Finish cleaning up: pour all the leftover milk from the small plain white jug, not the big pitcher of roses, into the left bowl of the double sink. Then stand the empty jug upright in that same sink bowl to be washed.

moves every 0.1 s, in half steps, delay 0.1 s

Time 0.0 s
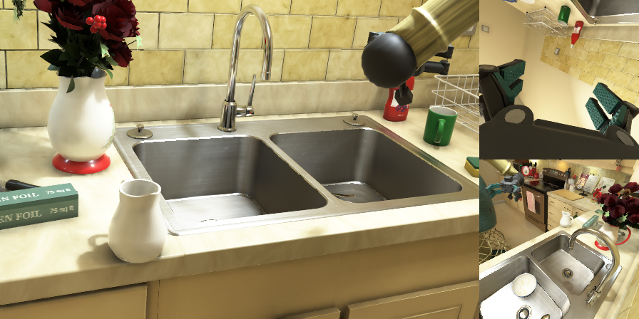C523 R590569550542512590409501542112e657484505

hold
R493502496501504503500e485498483
R481508493500512507500e459494456
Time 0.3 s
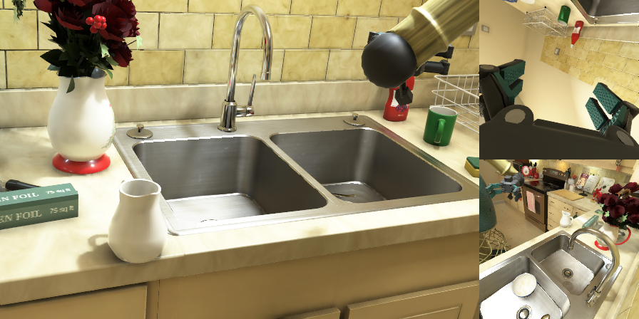C523 R590569550542512590409500542112e658484505

R464512487499518513500e433494430
R451516484498524518500e416498412
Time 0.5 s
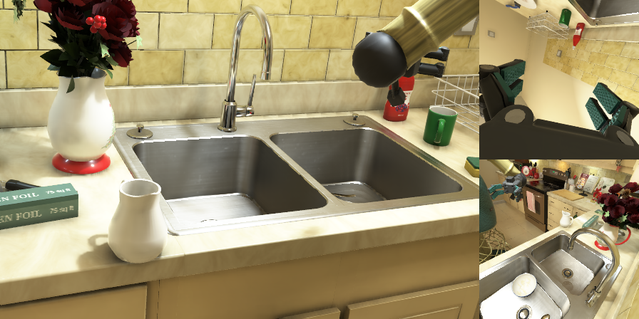C523 R586570549548514587413496549112e649483496

R448518481499528521500e412506426
R446520480498530522500e414514434
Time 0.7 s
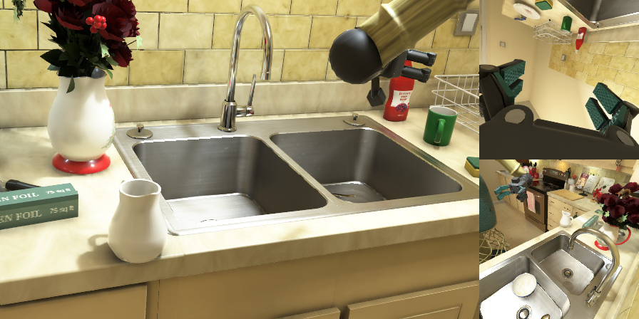C523 R582572547554517582418491556112e644483491

R447520483498528522500e424518452
R447518483498528522497e435522480
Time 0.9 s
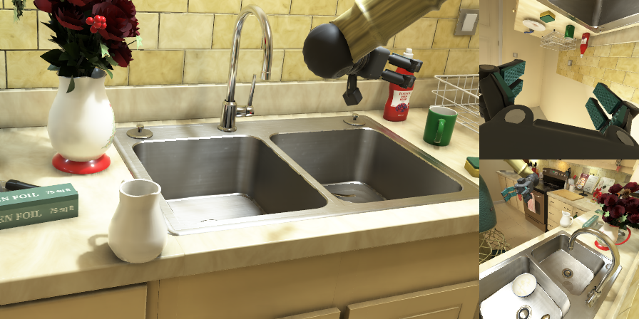C523 R576574545561523576426485565112e634485484

R447518483498530522500e436524478
R446520485499528521495e432526465
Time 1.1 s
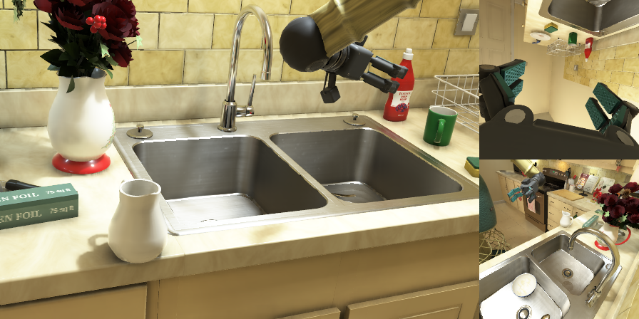C523 R570576543567529568435479573109e627487481

R443520481499528521500e438528478
R443520478499528521500e447528502
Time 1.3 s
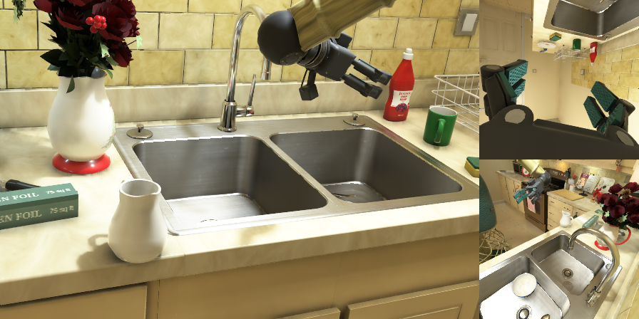C523 R562579541573536558448474581106e616492476

R445522482498528522500e453528515
R444522484498530522496e456528517
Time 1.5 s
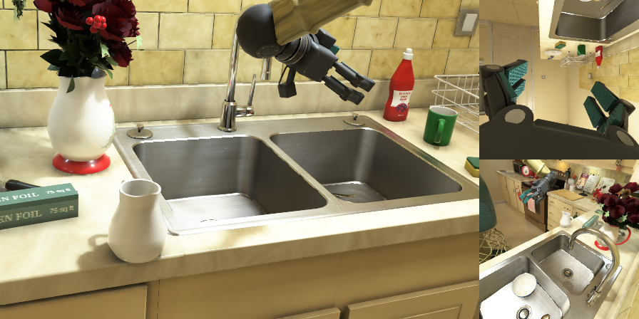C523 R558580539575540552456471585106e613493477

R442520480499530521500e456528517
R442520480499528521497e459528517
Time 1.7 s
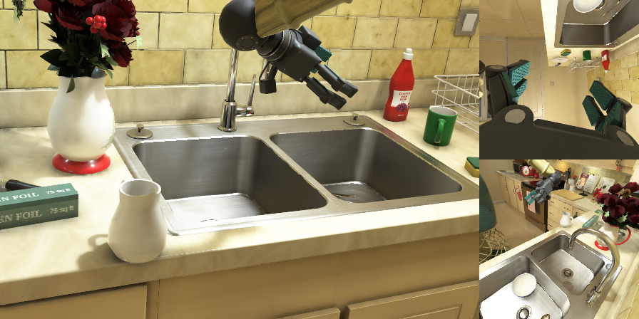C523 R551583537577547543470468590102e608496478

R442520483499528521500e463528517
R442522483500530523497e464530520
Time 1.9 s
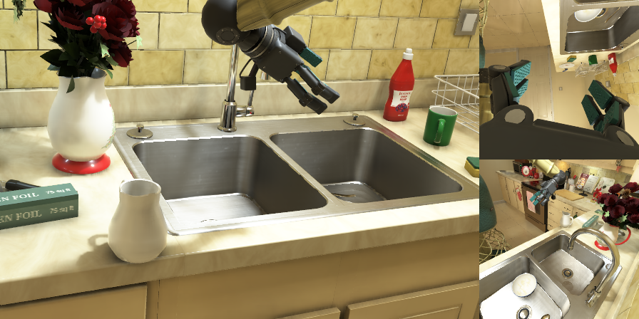C523 R545585535577553534482467593099e603500480

R441522482498530522500
R439522481499530521497
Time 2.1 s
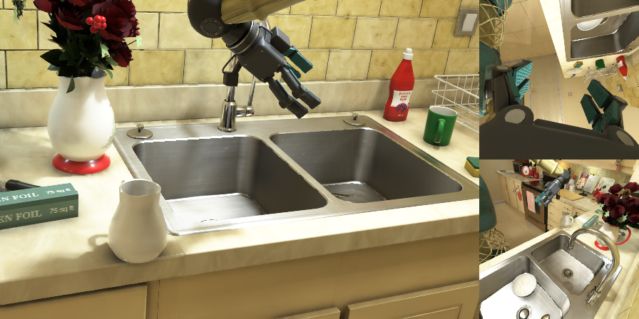C523 R538588533576560525496466594096e599503482

R436522481499530521500
R435522480498528522496
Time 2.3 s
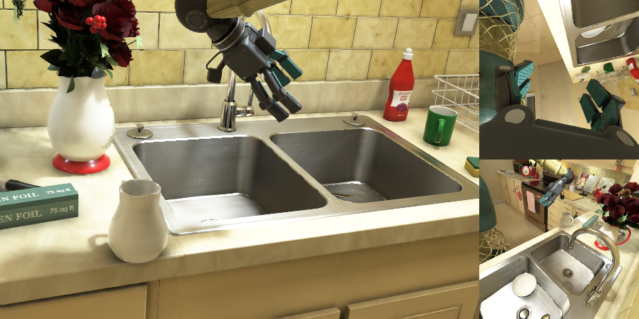C523 R531590531573566517509466594093e595506484

R435524480498528522500
R435524480501530522497
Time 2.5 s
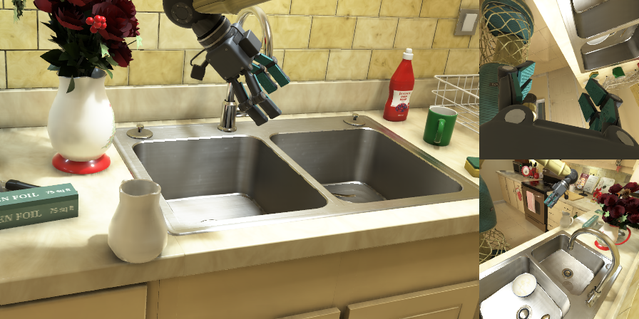C523 R523593528569572508522468592089e591510485

R433524479499530521500
R431524478498530522495
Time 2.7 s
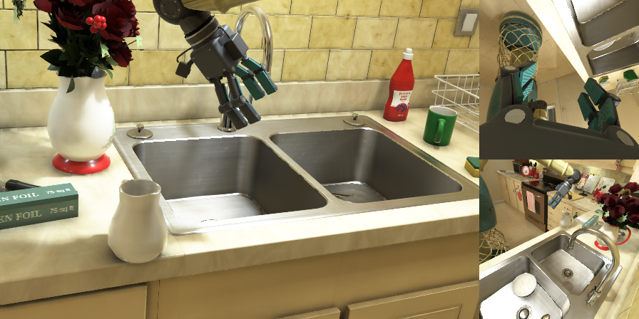C523 R516595526564577501534470589086e588513486

R428524479500530523500
R426526479500530523496
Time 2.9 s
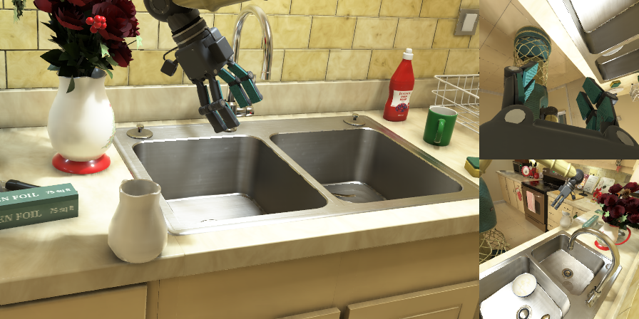C523 R508598524557582494547474585081e585516488

R421526476498530522500
R418528477498530522496
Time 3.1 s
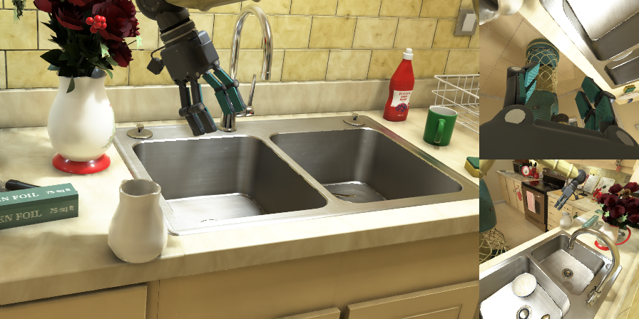C523 R499601521549586488558479579077e582520489

R413530476498530522500
R410532474500530523497
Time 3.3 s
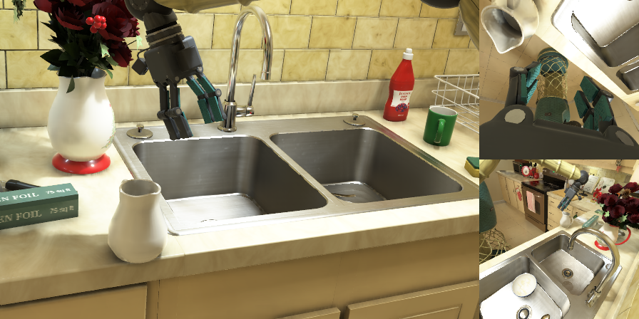C523 R490604518540590482568484572073e579524490

R408532473501528522500
R406532474499526521500
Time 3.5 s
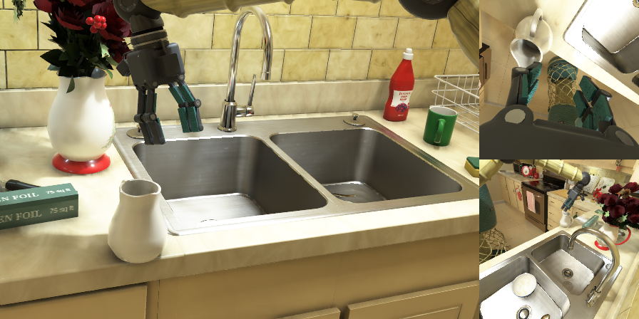C523 R477608514528593477578491562070e573531491

R415528477498520518500
R435524483499514513500
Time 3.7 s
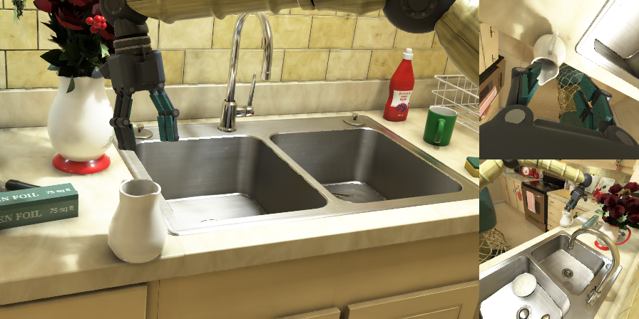C523 R467612512521595475583497556070e569537491

R461514487499510509500
hold
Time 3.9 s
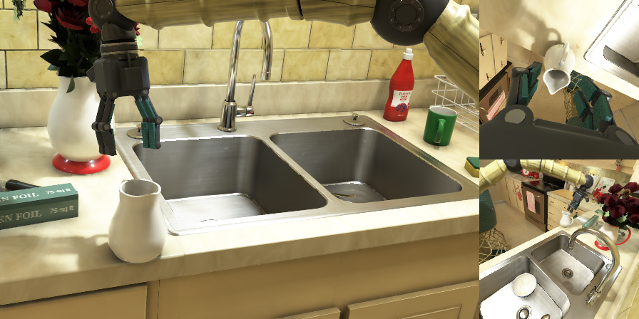C523 R463613510518595474585499553070e568539492

R498498499
hold
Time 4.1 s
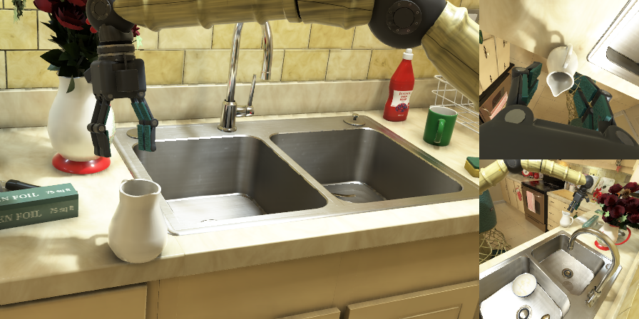C523 R462614510516595474585500552070e567540492

R500500500500500500497
R499512506503500502500
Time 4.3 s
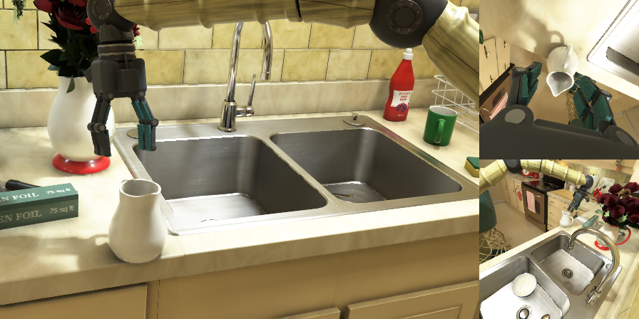C523 R462613510516595474585500552070e567540492

R496532518507498504485
R496554521510498506500
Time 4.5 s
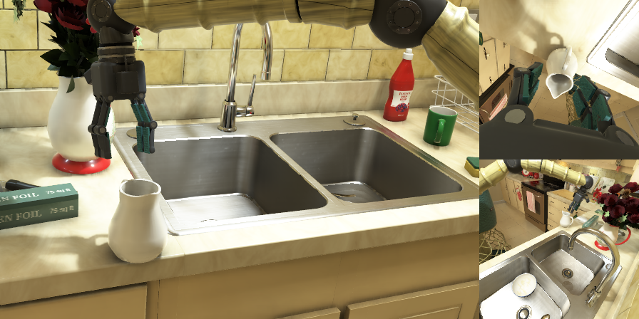C523 R462617512515596476585500553055e567541492

R497570519512498507486
R499566509510500506500
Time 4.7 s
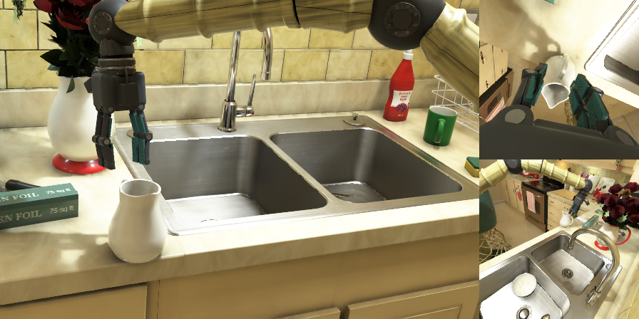C523 R461622514513597479585500553049e566541491

R503548499505500503500
R504528498
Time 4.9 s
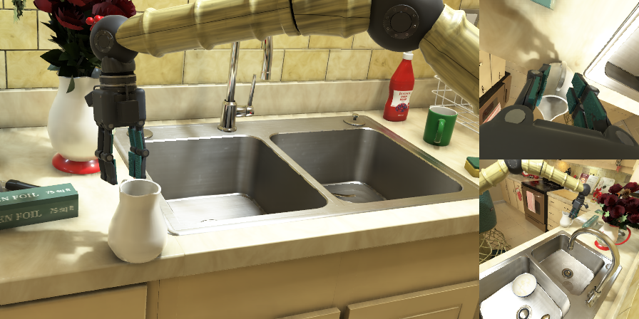C523 R461629514511598482585500553042e566542490

hold
R500502500
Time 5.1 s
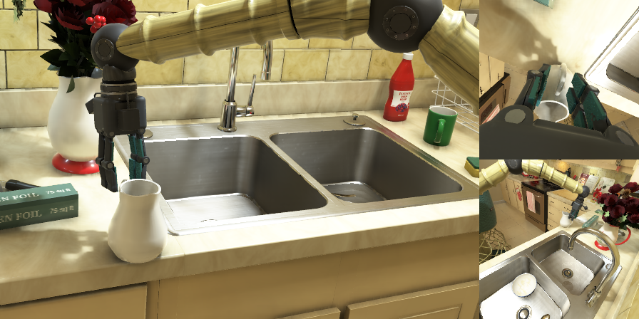C523 R461631514511598482585500553042e566542490

hold
hold
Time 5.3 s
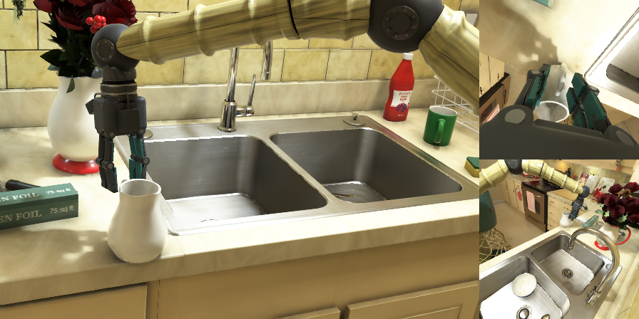C523 R461631514511598482585500553042e566542490

R503502502
R505504503500500500460
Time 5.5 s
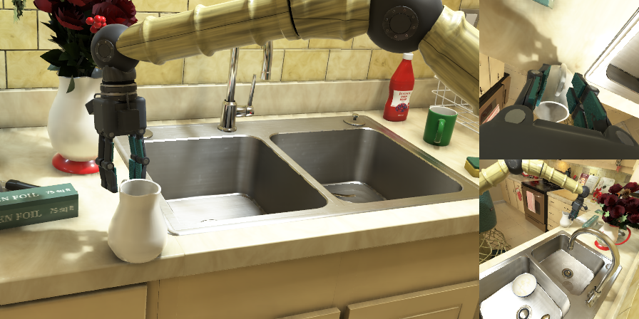C523 R461632514511598482585500553042e566542490

R505502503500500500460
R503500499500500500460
